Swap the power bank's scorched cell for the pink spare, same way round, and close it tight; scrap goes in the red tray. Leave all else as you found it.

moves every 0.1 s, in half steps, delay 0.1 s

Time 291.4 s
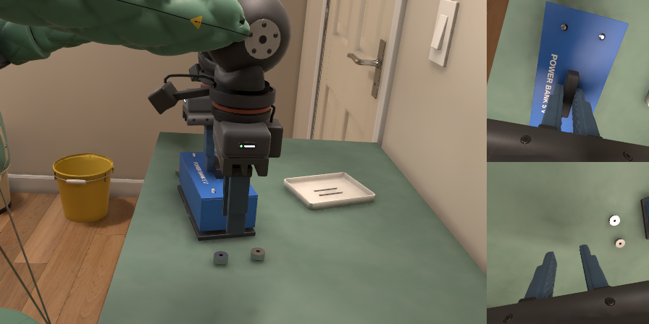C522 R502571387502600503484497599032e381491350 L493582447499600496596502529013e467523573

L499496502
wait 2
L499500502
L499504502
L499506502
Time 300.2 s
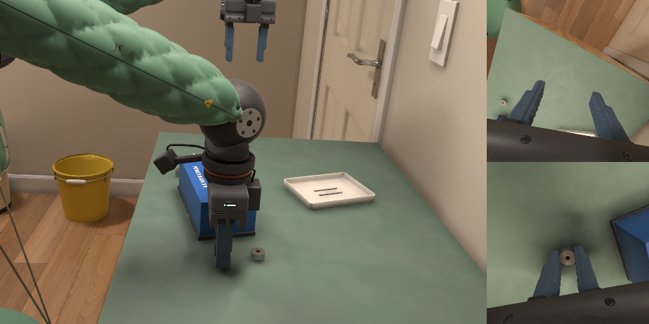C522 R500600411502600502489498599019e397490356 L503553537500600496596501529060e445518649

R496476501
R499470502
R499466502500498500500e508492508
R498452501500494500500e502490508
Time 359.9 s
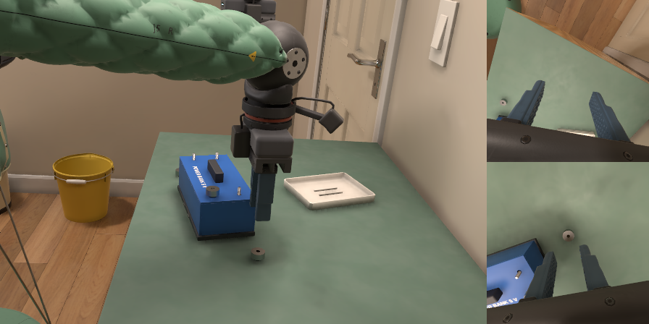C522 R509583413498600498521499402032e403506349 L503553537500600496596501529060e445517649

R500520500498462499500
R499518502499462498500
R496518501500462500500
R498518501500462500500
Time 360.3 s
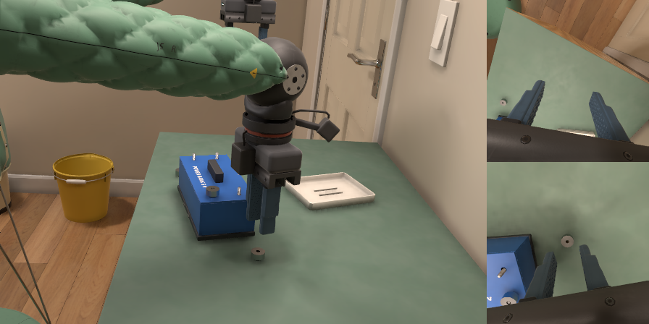C522 R510588412499600497547498412032e404509348 L503553537500600496596501529060e445517649

R499518502500464500500
R497518503500464500500e518520499
R496518501500462500500
R498516501500468500500
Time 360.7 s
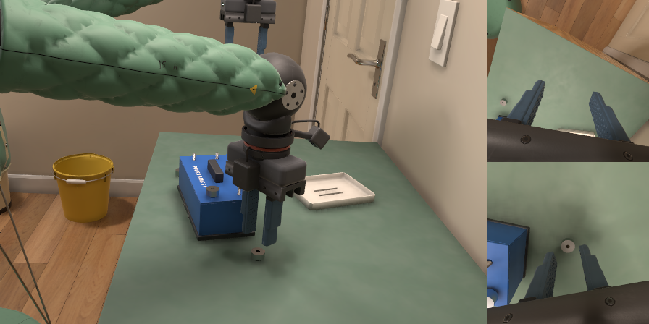C522 R510593412499600497570498429032e405513347 L503553537500600496596501529060e445517649

R499512502500476500500
R497504503500484500500
hold
hold
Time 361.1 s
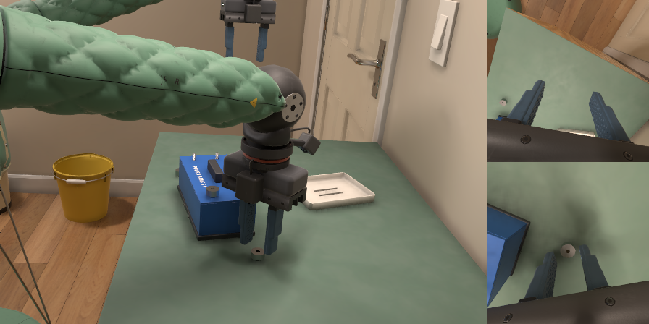C522 R511596412500600497582498443032e406515346 L503553537500600496596501529060e445517649

R498498501
hold
hold
R499502502
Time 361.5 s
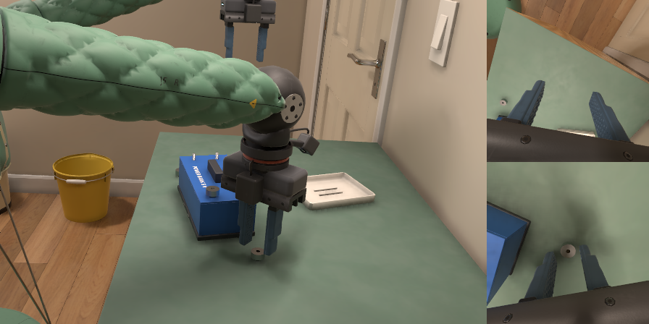C522 R511596412500600497583498444032e406515346 L503553537500600496596501529060e445517649

R498510501
R498514501
R498512501
R498506501
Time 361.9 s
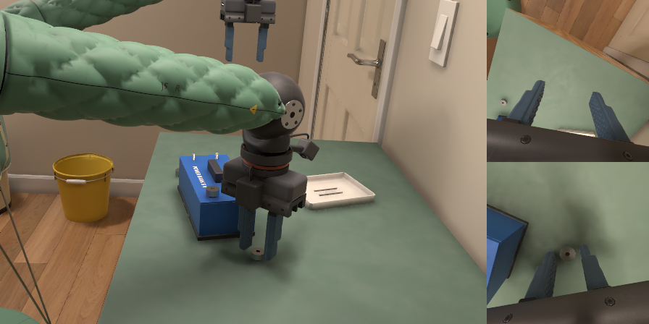C522 R511599411500600497583498444032e407516346 L503553537500600496596501529060e445517649

hold
hold
hold
R497496503499500498494
hold
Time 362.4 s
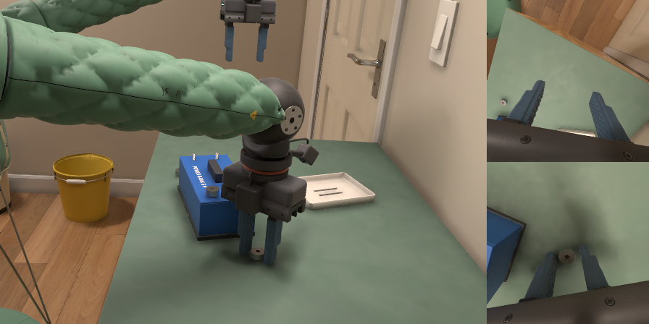C522 R511600411500600497583498444032e407516346 L503553537500600496596501529060e445517649

hold
R498496501500500500494
hold
R498496501500500500494
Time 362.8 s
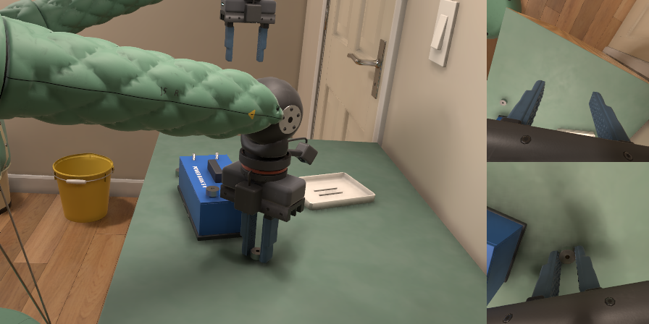C522 R511600411501600497583498444020e407516346 L503553537500600496596501529060e445517649

hold
R499496502500500500494
hold
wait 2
R496484501
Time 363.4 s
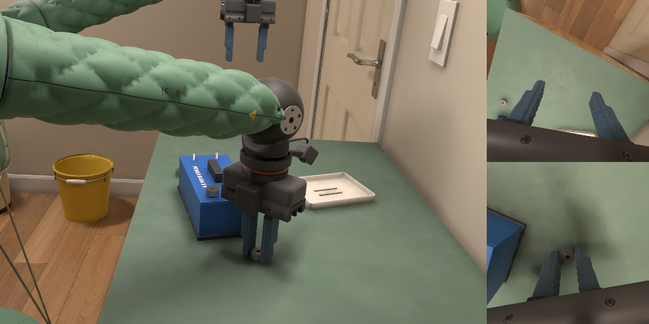C522 R511600412500600497583498444020e407516346 L503553537500600496596501529060e445517649

R496476501500498500500
R499476502500492500500
R499482502500484500500
R496480501500474500500
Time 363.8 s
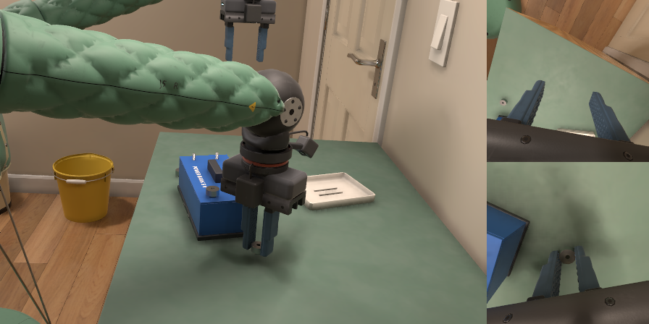C522 R511597412500600497584498446020e406515346 L503553537500600496596501529060e445517649

R496476501500466500500
R499474502500462500500
R499474502500462500500
R498472501500462500500
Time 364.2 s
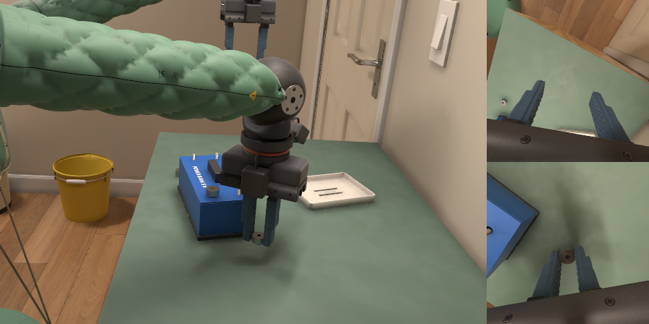C522 R512593412501600497594498467020e405515346 L503553537500600496596501529060e445517649

R498472501500464500500e512504505
R498474501500462500500e512506505
R498476501500462500500
R499474502499464498500
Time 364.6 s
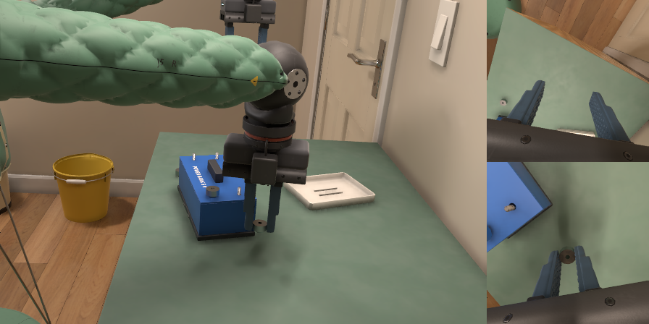C522 R512587412502600498600498499020e404516345 L503553537500600496596501529060e445518649

R499474502498464499500
R497474503498462501500
R495472505500462500500
R496474507500462500500
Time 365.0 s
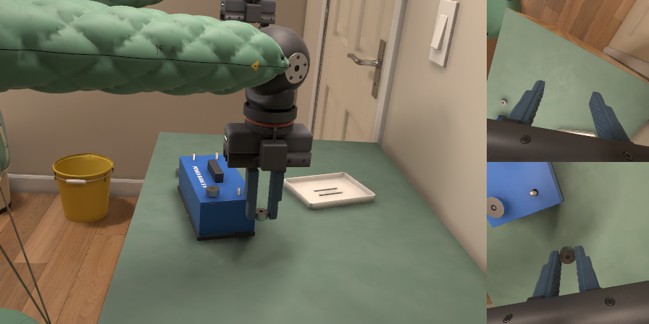C522 R513583412502600498597498523020e404515346 L503553537500600496596501529060e445518649

R496474507500462500500
R494476508500462500500
R494478510500464500500
R493478514500464500500e516502506
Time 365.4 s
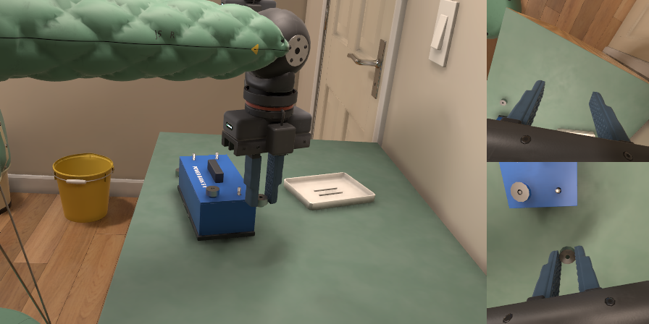C522 R512578414503600499586498550020e404515346 L503553537500600496596501529060e445518649

R492478517500462500500
R490484517500464500500
R489486522500462500500
R490488523500462500500
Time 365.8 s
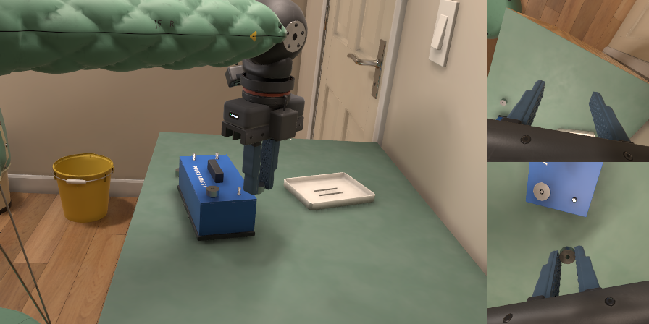C522 R511575418503600500569498572020e405515346 L503553537500600496596501529060e445517649

R489490522500462500500
R489492522500464500500
R489494522500464500500
R489496522500462500500
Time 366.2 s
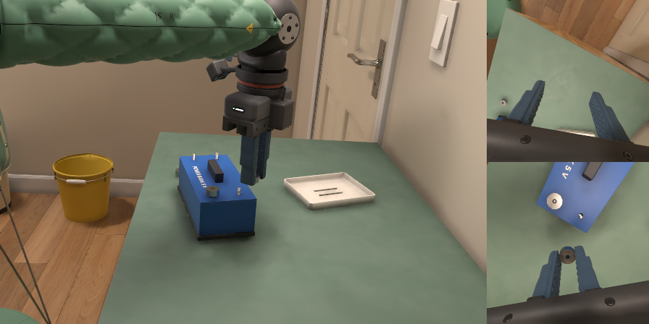C522 R509573423503600501546498589020e405514347 L503553537500600496596501529060e445517649

R489498522500462500500
R490498523500462500500e519506507
R490496523500462500500
R489498520500464500500
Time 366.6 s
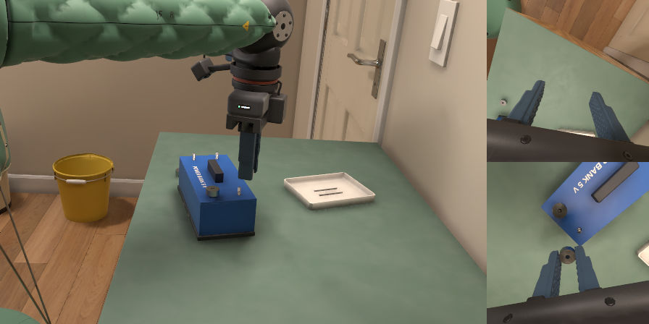C522 R507573428503600501519498598020e407515347 L503553537500600496596501529060e445518649

R489496520502464499500
R487500522502462499500
R489502522500462500500
R493506514500470500500
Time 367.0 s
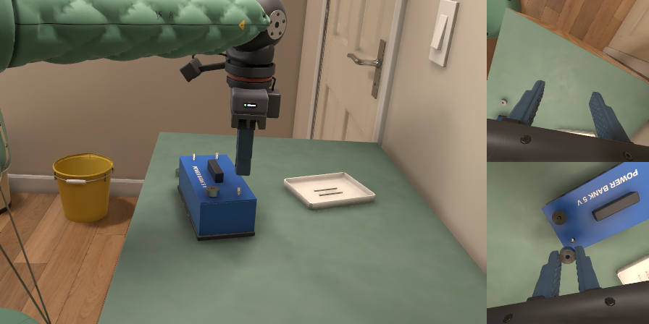C522 R505574433502600503491498600020e408515348 L503553537500600496596501529060e445518649

R497506505500480500500
R496504501500488500500
hold
hold
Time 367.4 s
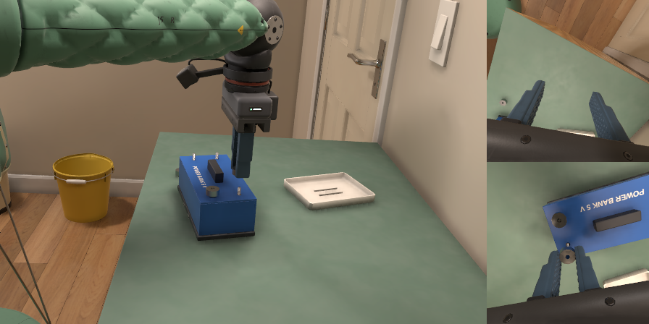C522 R504576434501600503474498597020e409516348 L503553537500600496596501529060e445518649

R499494502
hold
hold
R498502501
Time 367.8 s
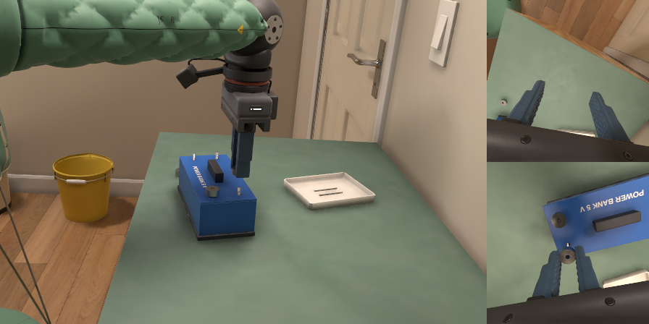C522 R504576435501600503474498597020e409515348 L503553537500600496596501529060e445518649

R499506502
R499512502
R499514502
R498512501
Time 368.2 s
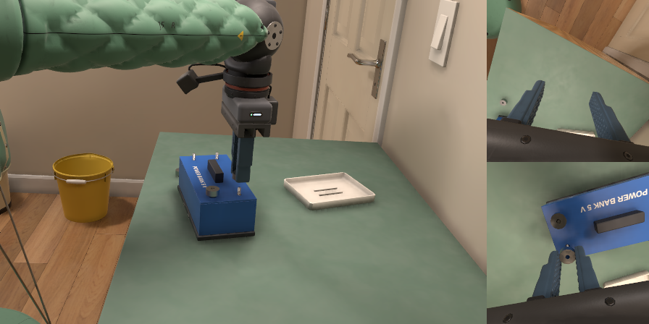C522 R504578435501600503474498597020e409516348 L503553537500600496596501529060e445518649

R498510501
hold
hold
hold
